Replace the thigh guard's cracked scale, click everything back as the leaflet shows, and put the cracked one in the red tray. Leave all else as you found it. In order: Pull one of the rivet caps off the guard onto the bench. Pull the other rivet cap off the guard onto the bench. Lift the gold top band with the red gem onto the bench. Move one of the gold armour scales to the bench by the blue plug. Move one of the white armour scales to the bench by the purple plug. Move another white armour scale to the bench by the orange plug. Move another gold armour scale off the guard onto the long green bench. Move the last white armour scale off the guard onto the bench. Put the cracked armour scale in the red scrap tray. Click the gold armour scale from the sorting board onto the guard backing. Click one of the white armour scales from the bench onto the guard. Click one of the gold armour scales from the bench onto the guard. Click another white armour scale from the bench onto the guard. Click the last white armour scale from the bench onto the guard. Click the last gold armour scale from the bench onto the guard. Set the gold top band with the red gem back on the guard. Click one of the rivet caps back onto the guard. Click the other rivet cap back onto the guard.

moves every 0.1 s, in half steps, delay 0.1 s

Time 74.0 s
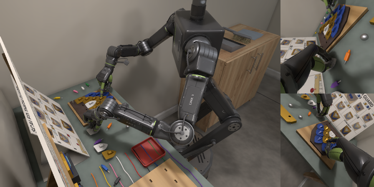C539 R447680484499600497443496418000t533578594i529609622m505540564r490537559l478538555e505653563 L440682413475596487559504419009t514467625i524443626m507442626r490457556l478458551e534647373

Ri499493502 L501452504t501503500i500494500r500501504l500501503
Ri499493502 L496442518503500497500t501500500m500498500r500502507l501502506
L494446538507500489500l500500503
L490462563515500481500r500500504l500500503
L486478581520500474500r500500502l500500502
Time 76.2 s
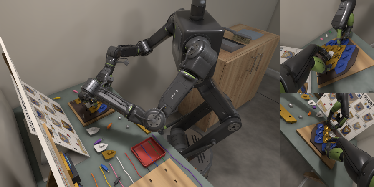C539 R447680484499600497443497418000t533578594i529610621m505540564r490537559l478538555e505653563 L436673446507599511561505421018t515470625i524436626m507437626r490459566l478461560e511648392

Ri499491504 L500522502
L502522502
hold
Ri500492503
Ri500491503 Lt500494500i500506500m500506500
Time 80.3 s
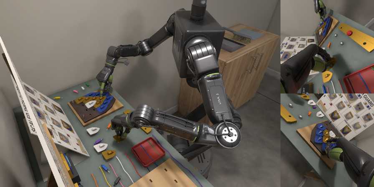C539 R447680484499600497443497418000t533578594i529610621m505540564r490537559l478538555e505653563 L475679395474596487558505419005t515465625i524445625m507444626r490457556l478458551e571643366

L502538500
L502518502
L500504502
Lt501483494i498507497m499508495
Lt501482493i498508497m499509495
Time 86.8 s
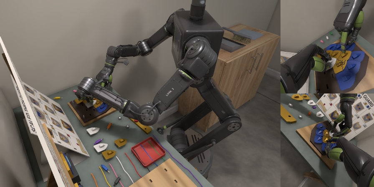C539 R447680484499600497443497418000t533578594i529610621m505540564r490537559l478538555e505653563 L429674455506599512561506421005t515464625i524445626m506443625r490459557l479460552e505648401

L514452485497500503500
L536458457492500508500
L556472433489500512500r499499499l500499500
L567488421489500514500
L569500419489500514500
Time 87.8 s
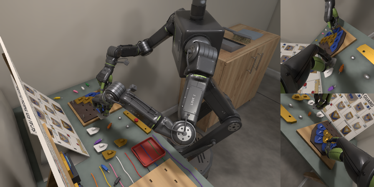C539 R447680484499600497443496418000t533578594i528610622m505540564r490537559l478538555e505653563 L457667419482598494559506420005t515463624i524445626m506443625r490458556l478458551e540645369

L558512435489500514500
L540528451492500510500
L523542468495500505500
L514548483
L508548494498500500500
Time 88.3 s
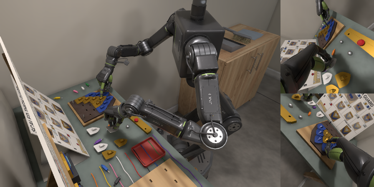C539 R447680484499600497443497418000t533578594i529610622m505540564r490537559l478538555e505653563 L467677406474596488559506419005t515463624i524445626m506443625r490458556l478458551e559641363

L502544500
L502532502
L500516502
hold
L502500500
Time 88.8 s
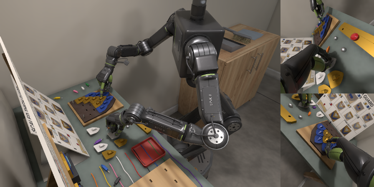C539 R447680484499600497443497418000t533578594i529610621m505540564r490537559l478538555e505653563 L467683406474596487559505419005t514464624i524445626m506443625r490458556l478458551e561643365

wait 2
Ri499492502 Lt502486495i498508497m500506497
L500498502t501495499i499503499m500502499
Lt500501500i500499500m500499500
L502494502t500503500i500497500m500497500
Ri500491503 L502476502t500505500i500495500m500495500
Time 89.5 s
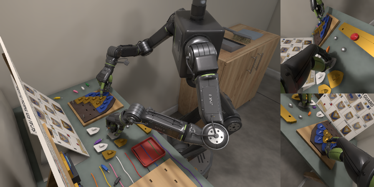C539 R447680484499600497443497418000t533578594i529610621m505540564r490537559l478538555e505653563 L467682406474596487559505419009t514466625i524443626m506441626r490458556l478458551e561643365

L499458506t500506500i500492500m500494500r500500503l501502502
L490444518500500498500t500504500i500494500m500497500r500501504l500501503
L482440535503500495500t501501500r500502507l501502506
L467456556508500490500r500500504l500500504
L452478575514500485500i499501500r500500504l500500502e404538542
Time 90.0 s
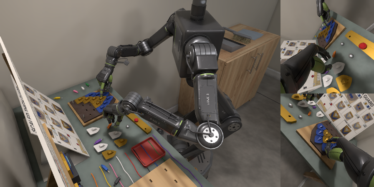C539 R447680484499600497442497418000t533578594i529610621m505540564r490537559l478538555e505653563 L463670413478597490559505419019t515470625i524436626m506437625r490459562l478460556e550641365

L446490586514500483500r500500502l500500502
L447494589512500482500r500500502
L450492587512500484500r500500502
L450492587514500485500l501500501
Ri499491504 L450492585514500485500r500501501
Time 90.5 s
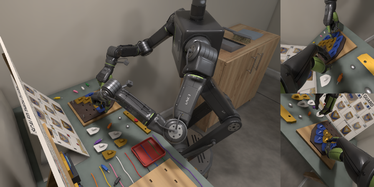C539 R447680484499600497443497418000t533578594i529610621m505540564r490537559l478538555e505653563 L449669437495600502560505420018t515470625i523437626m506437625r490459565l478460558e524649381

L451492583511500486500l501500501
L457498572511498488500r500501501l500501501
Ri499493503 L465508558508498490500
L480520536506500493500
L492528519
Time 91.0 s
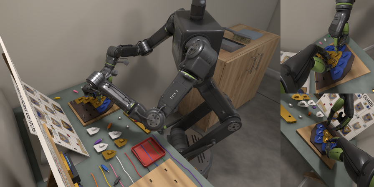C539 R447680484499600497443496418000t533578594i529610622m505540564r490537559l478538555e505653563 L439670455507599511561505421018t515470625i523437626m506437625r490460566l478461560e509650396

Ri498492502 L501520506
L502508500
Ri499493502
hold
Ri499492502
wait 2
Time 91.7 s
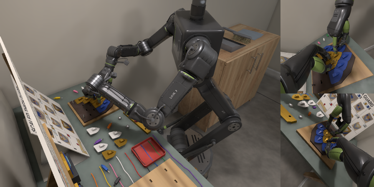C539 R447680484499600497443497418000t533578594i529610621m505540564r490537559l478538555e505653563 L438673455507599511561505421018t515470625i523437626m506437625r490460566l478461560e510651397

L502508500
L500518500
L500522502
Ri499491503 L501520504
L502512502
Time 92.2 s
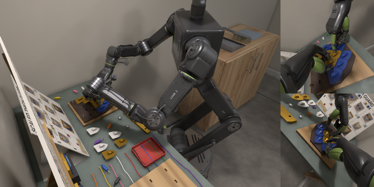C539 R447680484499600497443497418000t533578594i529610621m505540564r490537559l478538555e505653563 L438678456507599511561505421018t515470625i523437626m506437625r490460566l478461560e511652397

hold
Lt500494500i500506500m500505500
hold
Lt500493500i500507500m500505500
Ri500491503 Lt499492499i500507499m500506500
Lt500493499i500504499
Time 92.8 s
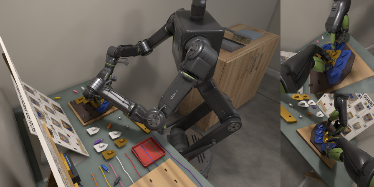C539 R447680484499600497443497418000t533578594i528610621m505540564r490537559l478538555e505653563 L438678455506599511561505421009t515466625i524443626m506441626r490460566l478461560e511652397

Lt500495498m500502499
Ri499490503 Lt501488496i499506498m499504497r500500498l501499498
Lt502481493i498509497m499507496r500500497
L502504500t502479492i498510496m499508495l501499497
Ri499490504 L502508500m500508496r500500497
Lt502480493r500500497l501500498
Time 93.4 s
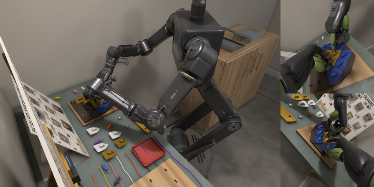C539 R447680484499600497443497418000t533578594i529610621m505540564r490537559l478538555e505653563 L438678455506599511561505421005t515464625i524445626m506443625r490460563l479460557e511652397

L502504500l500500498
L502502500i497510496r500500497l500500498
Ri500491503
Lr500499497l500499498
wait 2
Ri499492502 L502498500r500499498l500499498
L502494500
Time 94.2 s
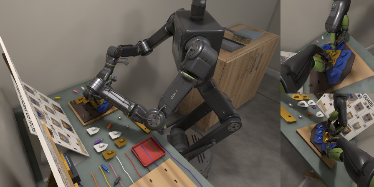C539 R447680484499600497443496418000t533578594i529610622m505540564r490537559l478538555e505653563 L438678455507599511561505421005t515464625i523445626m507443625r490459558l478459553e511652397

L502488500t502484495i498509497m499507497
L502482500t502486495i499508497m499506497r500499499
L502474500t502485495i499509497m499507497
L504474501t502486495i499508497m499506497r500499499
Ri499491503 L502468500
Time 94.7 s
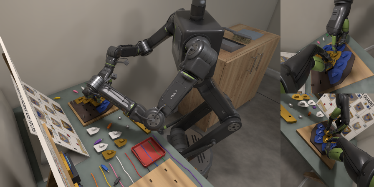C539 R447680484499600497443497418000t533578594i529610621m505540564r490537559l478538555e505653563 L439674455506599511561505421005t515464625i524445626m506443625r490458556l478458551e510651397

L500466502
L502478502
hold
hold
L500498500
hold
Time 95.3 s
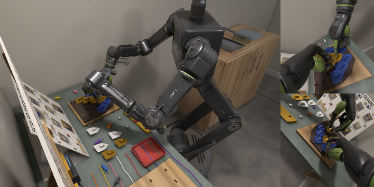C539 R447680484499600497443497418000t533578594i529610621m505540564r490537559l478538555e505653563 L439669456506599511561505421005t515464625i524445626m506443625r490458556l478458551e509650396

Re509518477
Re522536458
Re528540447
Re529536443
Re528532441
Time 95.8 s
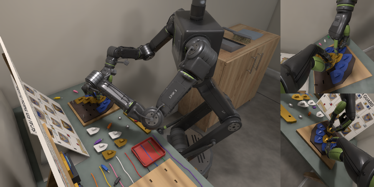C539 R447680484499600497443496418000t533578594i529610621m505540564r490537559l478538555e511661553 L439669456506599511561505421005t515464625i524445626m506443625r490458556l478458551e509649396

Ri499490504e526528440
hold
Re506504483
Ri499491503
Ri499492502
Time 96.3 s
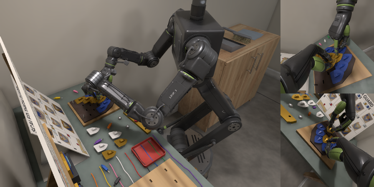C539 R447680484499600497443496418000t533578594i529609622m505540564r490537559l478538555e515665545 L438669455506599511561505421005t515464625i524445626m506443625r490458556l478458551e509649396

hold
R505510505 L502496498t502486496i498508497
R503488505i499491503e478486516 L510484492t502487496m500505498
R501462506e458468534 L521474480t502488496
R489440512502498500500e445454543 L541478456i498507497m500504498
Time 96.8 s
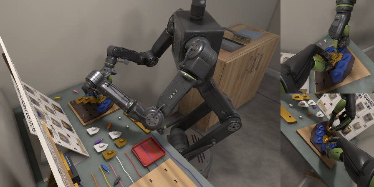C539 R447677484500600499443499418000t533578594i528602624m505540564r490537559l478538555e511662549 L440666453506599511561505421005t515464625i524445626m506443625r490458556l478458551e510649394

R473432521498496502500i501504499e445446543 L558488435498502502500
R449454534493492505500i501508497e460456534 L568494425
R431486542488488508500 L570496426498500502500t502487496i498508497m500505498
R438514539490490506500 L570498426496500501500t502486496
R457528527493494505500 L570498427i498509497m500506498e578488446
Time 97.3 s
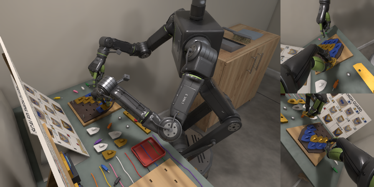C539 R433669492496600493449492414000t533578594i529609621m505540564r490537559l478538555e502652557 L458665434504600509560505420006t515464625i524445625m506443625r490458556l478458551e528648377

R476534515i500501500 L568498427498500502500
R492534506 L566500425496500501500
R500522502 L567500423496502501500
L567498423496502501500e588466462
L569498423496500501500e590472475
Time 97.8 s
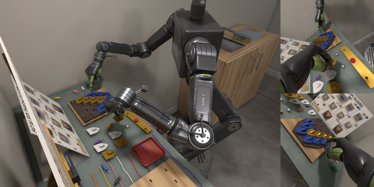C539 R430676494495599491450490414000t533578594i529610621m505540564r490537559l478538555e503653557 L476665412502600506560503420005t515464625i524445626m506443625r490458556l478458551e553640364

L569498423496500501500e589486489
L569500423496500501500e583500506
L569502423496500501500e576510517
L570502424494502501500e568514524
L568506427
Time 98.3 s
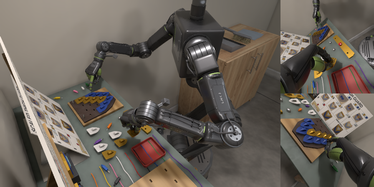C539 R430676494495599491450490414000t533578594i529610621m505540564r490537559l478538555e503653557 L494665391500600502559502419005t515464625i524445626m506443625r490458556l478458551e576641366

L554516440496500499500
L540526458
L523532479
L512534492498500500500t502489497i498506498m500503498r499499500
L506522501
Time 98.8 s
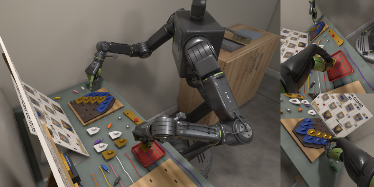C539 R430676494495599491450490414000t533578594i529610621m505540564r490537559l478538555e503653557 L503673381500600500559500419006t515464625i524445626m506443625r490457556l478458551e585644371

hold
L502500502
hold
L502500500
L502512502
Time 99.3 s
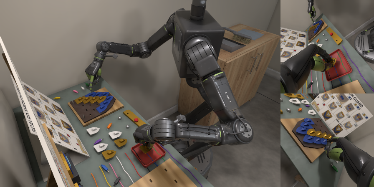C539 R430676494495599491450490414000t533578594i529610621m505540564r490537559l478538555e503653557 L503674381500600500559500419006t516464625i523444626m507443625r489457556l478458551e585645372

L501526504
L501530504500498500500
L501526504t502492498i499505498m500503499
L503516505t501497499i500502499m500501499
Lt500501500i500499500m500499500
